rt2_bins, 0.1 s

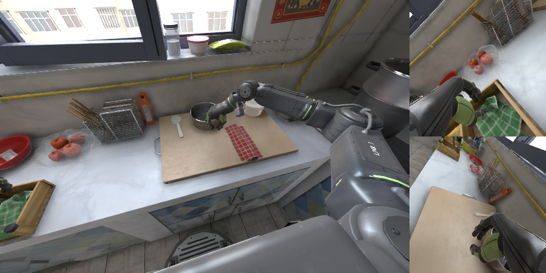R 530 -189 158, 0 0 -100, 50 87 0, 16, tips 15 31 124, 24 63 125, 6 62 125, -10 40 67, -21 39 60. L 452 637 102, 8 0 -100, -99 7 -8, 21, tips 15 -29 125, 24 -64 125, 6 -65 125, -10 -40 66, -21 -39 59. Base. Head -15 48. Camera 99 -19 606, 65 -17 -74, -26 -97 0

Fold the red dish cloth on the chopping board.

0 128 128 128 128 128 128 212 128 128 128 128 128 128 128 128 128 128 128 128 128 128 128 128 128 130 129 129 128 199 128 128 128 128 128 128 128 128 128 128 128 128 128 128 128 128 128 128 128 128
